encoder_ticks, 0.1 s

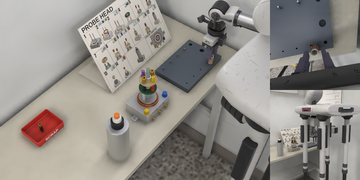R joints 100 89 -91 115 -92 90 8, 568 -305 73, 0 -1 -100, 11 -99 1, 34. Torso joints 686. Base. Camera -97 766 1258, 48 -45 -76, -70 -72 -1
3189,3060,1014,3355,1005,3067,2142,34,686,0,0,2048

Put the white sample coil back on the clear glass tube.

3188,3049,993,3356,985,3054,2145,34,686,0,0,2048
